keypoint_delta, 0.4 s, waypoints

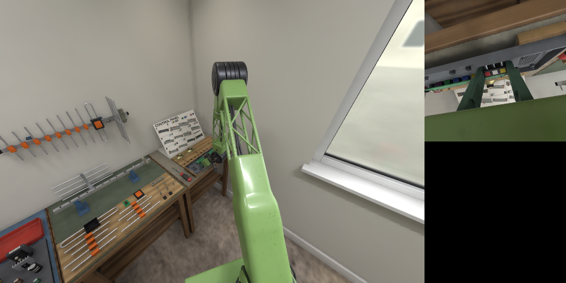R -74 746 793, -51 75 43, -65 0 -76, 43. Base. Camera 760, 0 56 83, 100 0 0

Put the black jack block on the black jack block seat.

R501492500494499492506499507
